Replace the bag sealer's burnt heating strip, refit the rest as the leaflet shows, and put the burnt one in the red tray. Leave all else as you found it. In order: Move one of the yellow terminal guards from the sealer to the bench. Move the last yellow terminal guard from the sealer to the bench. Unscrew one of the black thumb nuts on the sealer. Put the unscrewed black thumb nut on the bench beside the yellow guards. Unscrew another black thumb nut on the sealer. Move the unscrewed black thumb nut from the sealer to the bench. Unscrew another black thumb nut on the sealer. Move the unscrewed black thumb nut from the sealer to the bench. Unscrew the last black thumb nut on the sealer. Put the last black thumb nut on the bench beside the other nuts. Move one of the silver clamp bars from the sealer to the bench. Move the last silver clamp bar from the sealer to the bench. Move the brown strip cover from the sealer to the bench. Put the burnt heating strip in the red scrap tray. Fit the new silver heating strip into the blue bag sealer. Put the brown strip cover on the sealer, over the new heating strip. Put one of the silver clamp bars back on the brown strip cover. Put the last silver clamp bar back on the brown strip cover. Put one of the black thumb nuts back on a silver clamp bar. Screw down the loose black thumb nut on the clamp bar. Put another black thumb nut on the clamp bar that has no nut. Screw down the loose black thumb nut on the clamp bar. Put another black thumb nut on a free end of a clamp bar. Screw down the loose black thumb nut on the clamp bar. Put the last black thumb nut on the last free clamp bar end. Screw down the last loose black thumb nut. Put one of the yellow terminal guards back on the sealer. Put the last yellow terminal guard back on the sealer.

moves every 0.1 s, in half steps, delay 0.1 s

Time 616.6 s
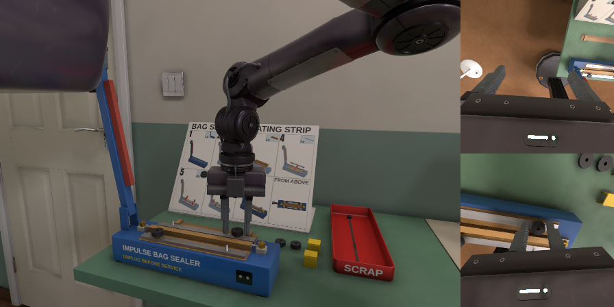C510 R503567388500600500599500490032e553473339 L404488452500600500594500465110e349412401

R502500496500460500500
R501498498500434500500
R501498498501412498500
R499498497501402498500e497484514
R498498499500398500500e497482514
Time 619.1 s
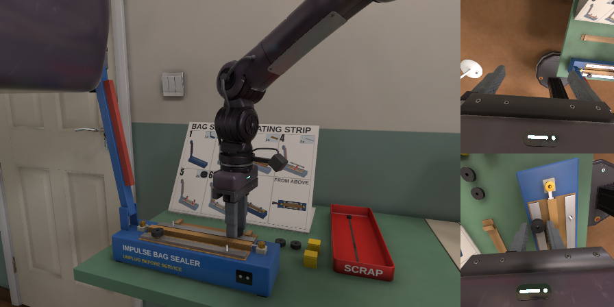C510 R503567387500600500463500407032e550454349 L404488452500600500594500465110e349412401

R501500498500408500500
R500498500500424500500
R499498497500448500500
R499498497500478500500
hold
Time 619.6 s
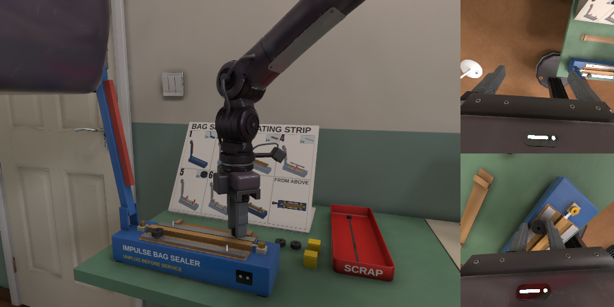C510 R503567388500600500536500407032e549453350 L404488452500600500594500465110e349413401

hold
R504500496
R505500494500500500495
hold
hold
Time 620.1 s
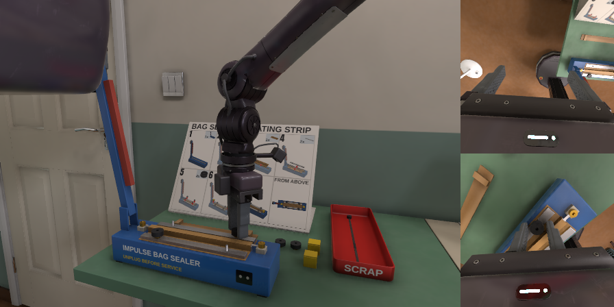C510 R504567387500600500541500409032e550452349 L404488452500600500594500465110e349413401

hold
hold
R499498497500500500495
hold
R500498496500500500495
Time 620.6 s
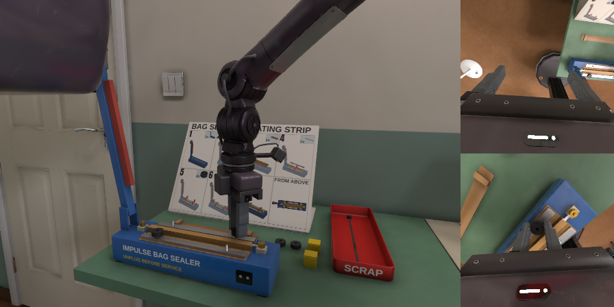C510 R504567387500600500541500409024e550452349 L404488452500600500594500465110e349413401

hold
R500498496500500500495
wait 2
R502498496500518500500
R502498496500536500500
R502498496500552500500
R502498496500562500500
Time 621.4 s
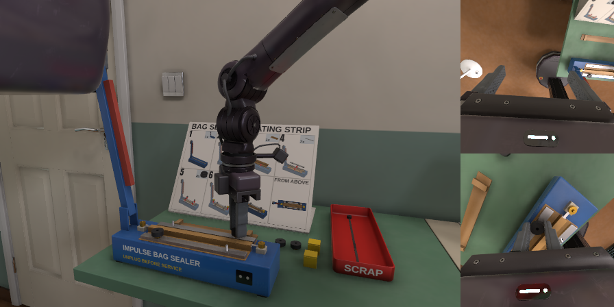C510 R504567387500600500528500404024e550453349 L404488452500600500594500465110e349413401

R501498498500566500500
R501498498500568500500
R501498498500566500500
R501498498500566500500
R501498498500566500500
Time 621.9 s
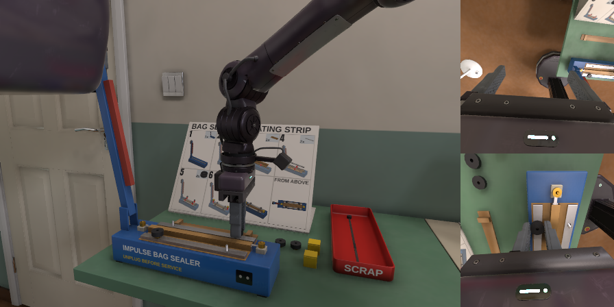C510 R504567387500600500473500404024e552458346 L404488452500600500594500465110e349413401

R501498498500566500500e498508499
R500498500500568500500e500506500
R502498501500568500500
R502498501500566500500
R502498501500566500500
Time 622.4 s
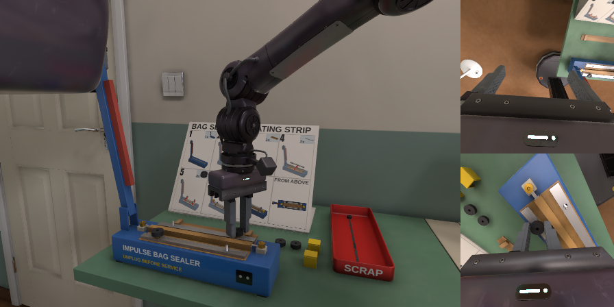C510 R503567387500600500420500440024e552461345 L403489452500600500594500465110e349413401

R502498501501566498500
R502498501503568499500
R502498501503568499500
R502498501500566500500
R504498500500566500500e498504499
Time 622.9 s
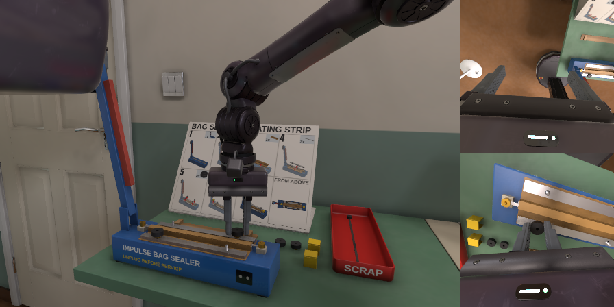C510 R503567387500600500400500507024e553464343 L404488452500600500594500465110e349413401

R504498500501566498500
R504498500501568498500
R504498500501568498500
R504498500501566498500
R504498500501566498500
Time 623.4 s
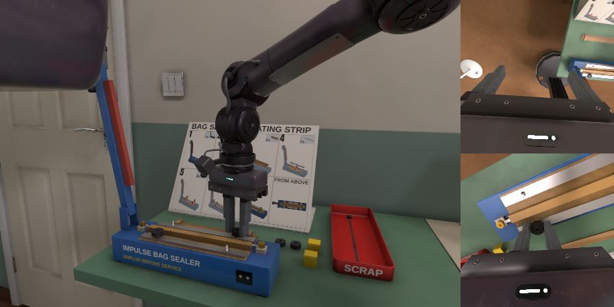C510 R503567387499600500425500566024e553467341 L403488452500600500594500465110e349412401

R505498498501566498500
R505498498501568498500e500504500
R505498498501568498500
R505498498501566498500
R505498498501566498500
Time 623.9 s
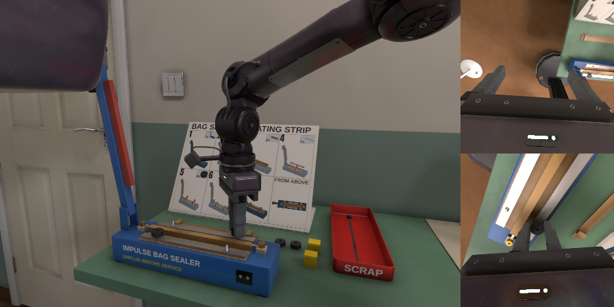C510 R503567387500600500479500598024e553469340 L403489452500600500594500465110e349412401

R505498498500568500500
R506498496500568500500
R506498496499566497500
R506498496499566497500
R506498496499566497500e498502504
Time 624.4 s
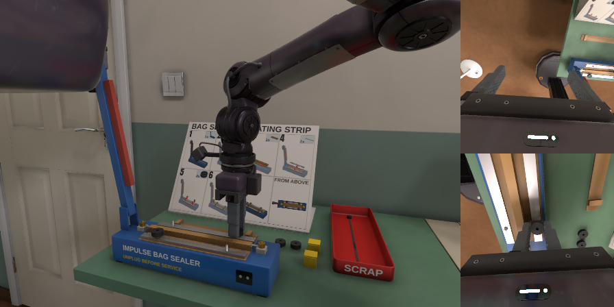C510 R503567387500600500543500590024e553473339 L403488452500600500594500465110e349412401

R504498496500566500500
R504498496500566500500
R504498496498568499500e499498506
R504498496498564499500e499488511
R504498496498548499500e498494508
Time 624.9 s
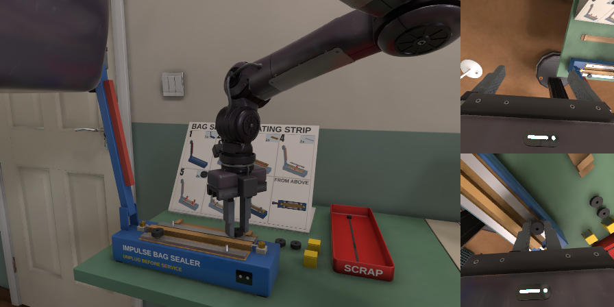C510 R503567387500600500585500552024e553474338 L403488452500600500594500465110e349412401

R501498498500498500500e498502504
hold
hold
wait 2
R501500498500498500514
R501500498500498500508
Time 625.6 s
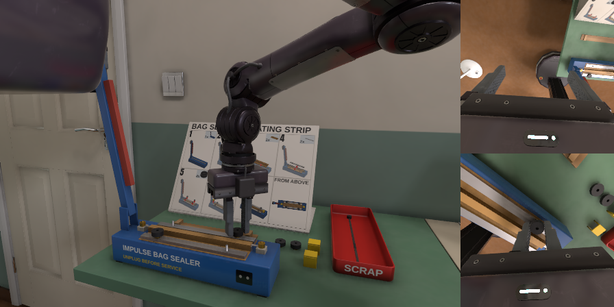C510 R503567387499600500593501536024e553473338 L404488452500600500594500465110e349412401

hold
hold
hold
hold
R499498497
hold
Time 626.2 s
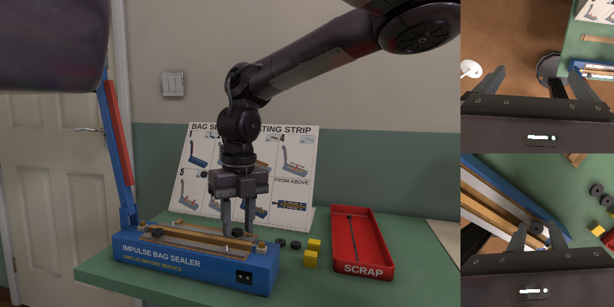C510 R504567387499600500593501537038e553473339 L404488452500600500594500465110e349413401

hold
hold
hold
R499498497500480500500
R499498497500454500500
R499498497502428501500
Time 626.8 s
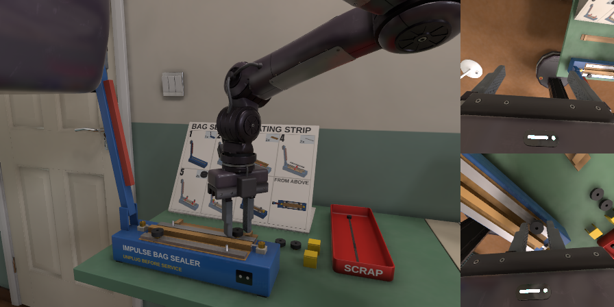C510 R504567387500600500588501547032e553473339 L404488452500600500594500465110e349413401

R499500497502408501500
R501500498500400500500e497482514
R500498500500396500500
R498498499501396498500
R499498497500396500500
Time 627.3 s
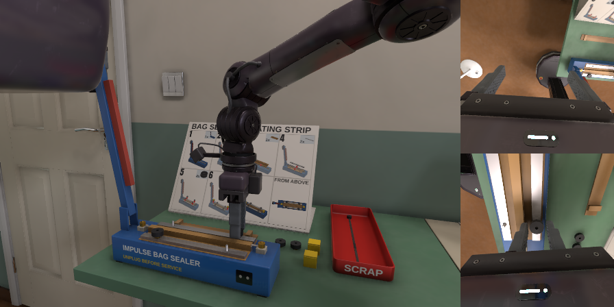C510 R504567388499600500517501599032e553469341 L404488452500600500594500465110e349412401

R499498497500396500500
R499498497500396500500e497480514
R499498497500408500500e498480513
R501498498502428501500e499488506
R501500498500456500500
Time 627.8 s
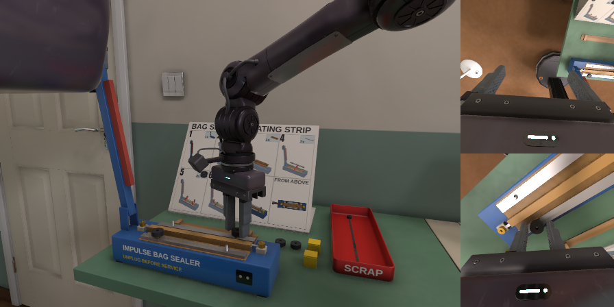C510 R503567387500600499435501576032e552465343 L404488452500600500594500465110e349412401

R501498498500482500500
hold
hold
hold
R499500497500502500468
hold
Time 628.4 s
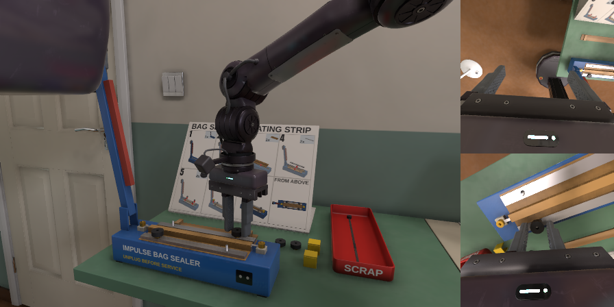C510 R503567387500600499421500561032e552464344 L404488452500600500594500465110e349413401

R498498499
hold
hold
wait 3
R498498499500506500500
R498498499500512500500
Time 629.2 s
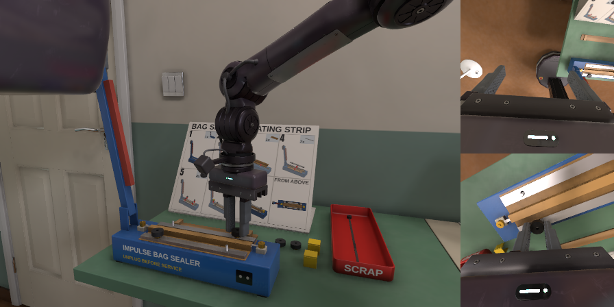C510 R503567387500600499422501562024e552464344 L404488452500600500594500465110e349413401

R499498497502514501500
R497498496502514501500
R497498496500510500500
R499498497500506500500
R498498499500506500500
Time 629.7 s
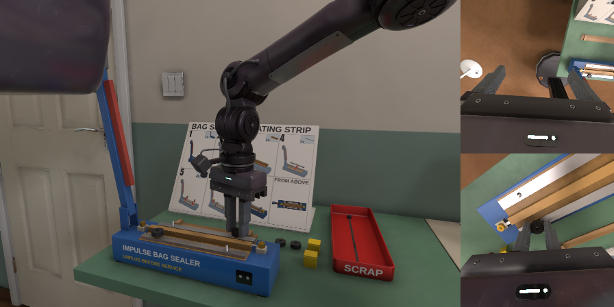C510 R503567387500600500428500570023e553465343 L404488452500600500594500465110e349413401

R498498499500506500500
R498498499500504500500
R498498499500504500500
R498498499500508500500
R498498499500512500500
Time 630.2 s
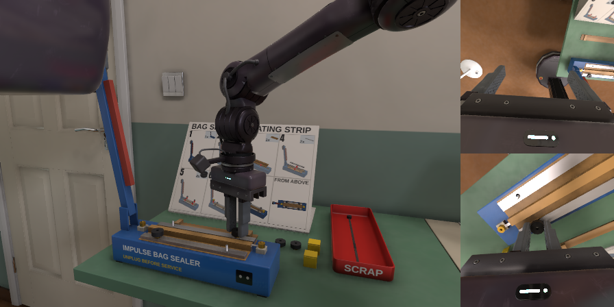C510 R503567387500600499432500573023e553465343 L404488452500600500594500465110e349413401

R498498499500514500500
R498498499500514500500
R498498499500514500500
R498498499500514500500
R498498499502510501500
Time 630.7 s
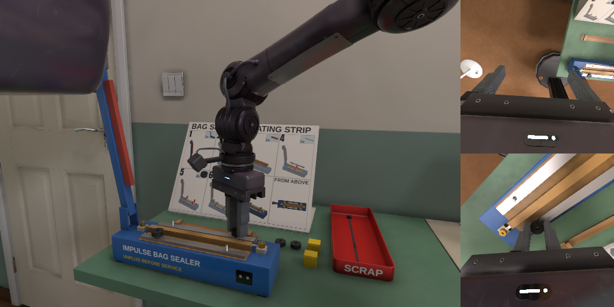C510 R503567387500600499441501581022e552466343 L404488452500600500594500465110e349413401

R498498499502508501500
R498498499500508500500
R498498499500506500500
R498498499500506500500
R498498499500506500500
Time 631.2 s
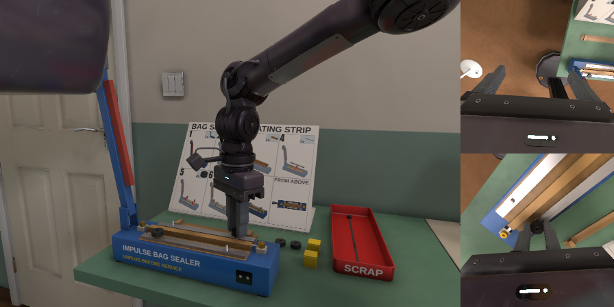C510 R503567387500600499447500585022e553466343 L404488452500600500594500465110e349413401

R498498499500506500500
R498498499500506500500
R498498499500506500500
R498498499500506500500
R498498499500506500500
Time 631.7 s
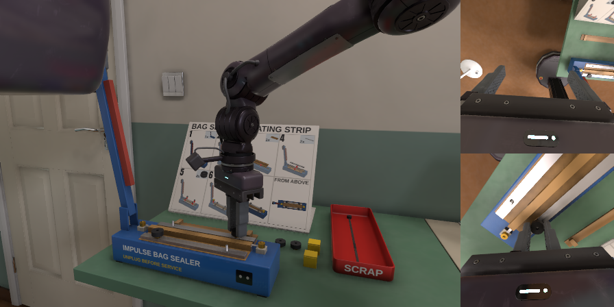C510 R503567387500600499450501587022e553467343 L404488452500600500594500465110e349413401

R498498499502506501500
R498498499502506501500
R498498499500506500500
R498498499500506500500
R498498499500506500500
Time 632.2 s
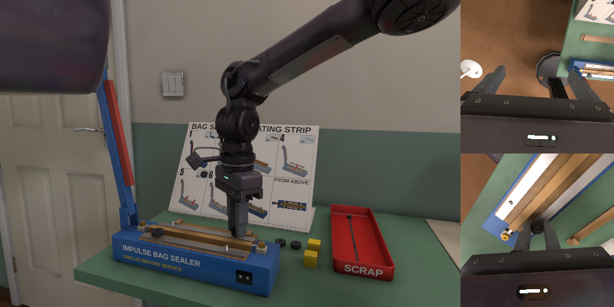C510 R503567387500600499454501589022e553467342 L404488452500600500594500465110e349413401

R498498499500506500500
R498498499500498500500
hold
hold
hold
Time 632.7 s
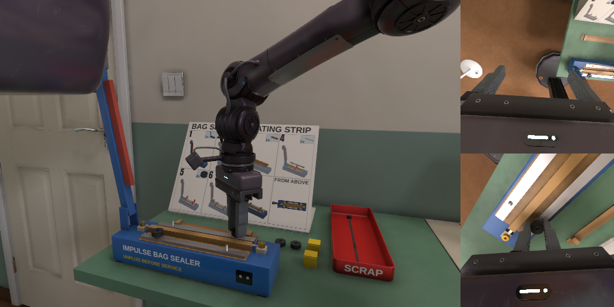C510 R503567387500600499455501589022e553467342 L404488452500600500594500465110e349413401

hold
R499498497500504500500
R498500499500508500500
R498498499500510500500
R498498499500510500500
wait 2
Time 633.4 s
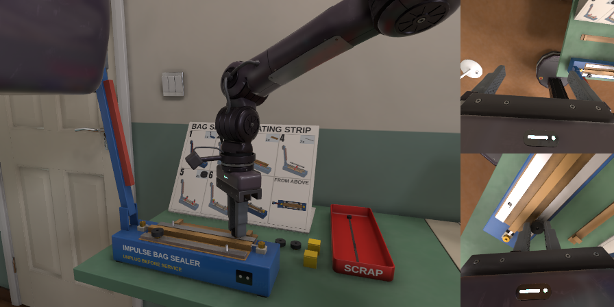C510 R503567387500600499460501592022e553467342 L404488452500600500594500465110e349413401

hold
hold
hold
R498498499500506500500
R498498499500510500500
R498498499500510500500
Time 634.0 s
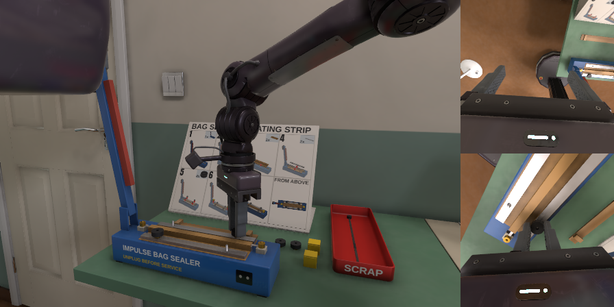C510 R503567387500600499462501592022e553467342 L404488452500600500594500465110e349413401

R498498499500510500500
hold
hold
hold
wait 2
R498498499502506501500
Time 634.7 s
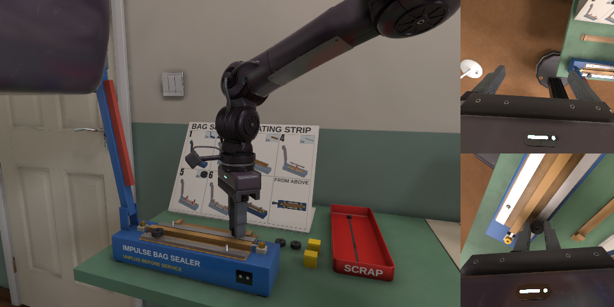C510 R503567387500600499467501594022e553468342 L404488452500600500594500465110e349413401

R498498499502510501500
R498498499500512500500
R498498499500510500500
hold
R498498499500504500500
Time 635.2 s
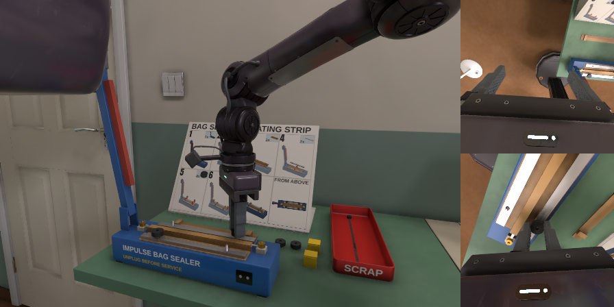C510 R503567387499600499473501596022e553468342 L404488452500600500594500465110e349413401

hold
hold
hold
R498498499502502501514
R498498499502502501511
hold
